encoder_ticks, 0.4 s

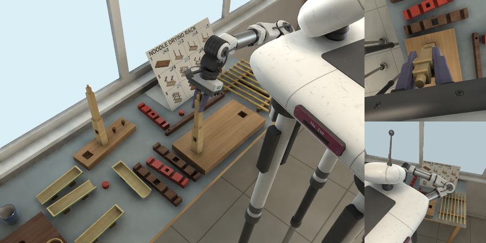R joints 39 94 -63 143 -65 82 1, 443 215 287, -10 33 -94, 96 28 0, 22. Torso joints 680. Base. Camera -287 663 1100, 61 -32 -72, -47 -88 0
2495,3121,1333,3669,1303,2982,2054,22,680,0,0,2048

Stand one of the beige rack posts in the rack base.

2496,3116,1313,3678,1287,2975,2055,0,680,0,0,2048
